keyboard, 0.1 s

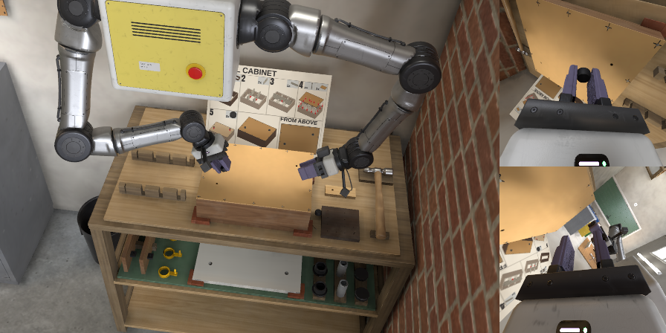R 229 1181 1107, -87 48 -1, -22 -42 -88, 34. L -18 1197 1132, 53 85 -6, -84 53 10, 20. Base. Camera 1416, 4 73 69, 100 -5 0

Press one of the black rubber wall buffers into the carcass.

R> d10 f6 i3 q1 l2 L> a3 f4 w2 j4 x20
